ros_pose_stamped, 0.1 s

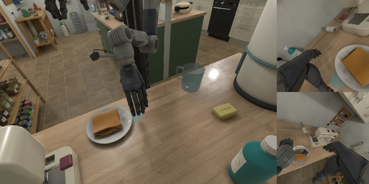R 517 63 426, 0 0 -100, 100 0 0, 96, tips 15 -12 123, 21 106 124, 4 106 125, -13 107 122, -28 104 102. L 584 236 124, -1 -1 -100, -82 -57 1, 96, tips 15 22 117, 21 -116 118, 4 -117 119, -12 -117 116, -28 -114 95. Camera 917 421 487, -70 -31 -65, -33 94 -10
right_pose: {position: {x: 0.5172, y: 0.0625, z: 0.4257}, orientation: {x: 0.707, y: 0.707, z: -0.001, w: 0.000}}
right_gripper: {position: 0.0960}
right_thumb: {thumb_x: 0.0149, thumb_y: -0.0120, thumb_z: 0.1231}
right_index: {index_x: 0.0211, index_y: 0.1056, index_z: 0.1242}
right_middle: {middle_x: 0.0039, middle_y: 0.1063, middle_z: 0.1253}
right_ring: {ring_x: -0.0126, ring_y: 0.1067, ring_z: 0.1216}
right_little: {little_x: -0.0282, little_y: 0.1044, little_z: 0.1022}
left_pose: {position: {x: 0.5838, y: 0.2361, z: 0.1242}, orientation: {x: 0.885, y: -0.466, z: -0.003, w: 0.006}}
left_gripper: {position: 0.0960}
left_thumb: {thumb_x: 0.0152, thumb_y: 0.0224, thumb_z: 0.1174}
left_index: {index_x: 0.0208, index_y: -0.1159, index_z: 0.1178}
left_middle: {middle_x: 0.0044, middle_y: -0.1169, middle_z: 0.1192}
left_ring: {ring_x: -0.0123, ring_y: -0.1168, ring_z: 0.1156}
left_little: {little_x: -0.0280, little_y: -0.1137, little_z: 0.0954}

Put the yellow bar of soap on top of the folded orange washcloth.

right_pose: {position: {x: 0.5174, y: 0.0622, z: 0.4256}, orientation: {x: 0.707, y: 0.707, z: -0.001, w: 0.000}}
left_pose: {position: {x: 0.5686, y: 0.2735, z: 0.1312}, orientation: {x: 0.885, y: -0.466, z: 0.000, w: 0.001}}
left_thumb: {thumb_x: 0.0152, thumb_y: 0.0224, thumb_z: 0.1166}
left_index: {index_x: 0.0207, index_y: -0.1159, index_z: 0.1178}
left_middle: {middle_x: 0.0044, middle_y: -0.1162, middle_z: 0.1190}
left_ring: {ring_x: -0.0123, ring_y: -0.1170, ring_z: 0.1155}
left_little: {little_x: -0.0281, little_y: -0.1138, little_z: 0.0954}
